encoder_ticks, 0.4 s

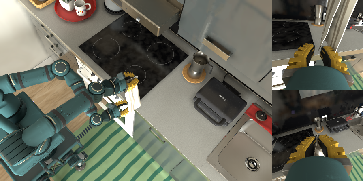R joints -23 -8 -26 117 69 -16 92, 558 -351 1285, 92 -20 -34, -21 -98 0, 1. L joints -15 96 55 88 7 -88 102, 543 -325 958, 96 -24 -14, -25 -97 -7, 18. Torso joints 99. Camera 170 -710 2226, 34 30 -89, 71 -71 3
1792,1955,1749,3382,2833,1865,3090,1,1880,3144,2670,3053,2133,1045,3207,18,99

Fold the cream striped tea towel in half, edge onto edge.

1792,1955,1750,3382,2833,1865,3091,1,1880,3144,2670,3053,2133,1045,3207,16,99
